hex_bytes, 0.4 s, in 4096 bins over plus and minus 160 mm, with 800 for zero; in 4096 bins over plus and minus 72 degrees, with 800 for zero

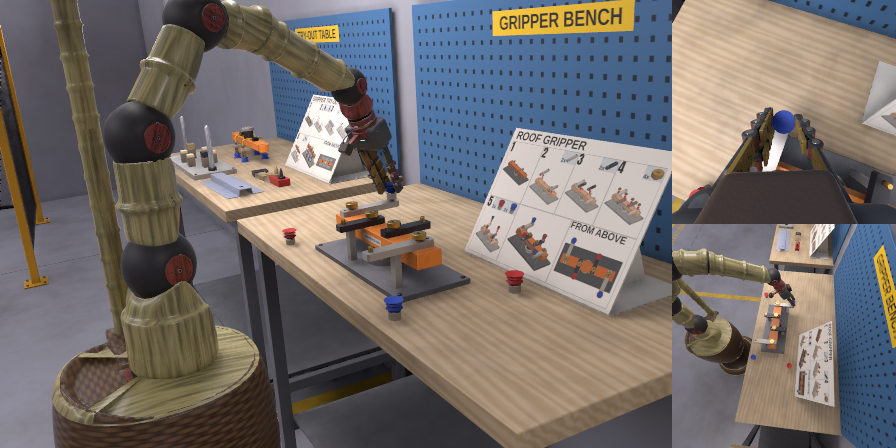R 99 379 1560, 30 90 33, 74 0 -67, 33. Base. Camera 521, -2 29 96, 100 8 0

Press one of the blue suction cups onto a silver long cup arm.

7938058B3800800800D9E800800800
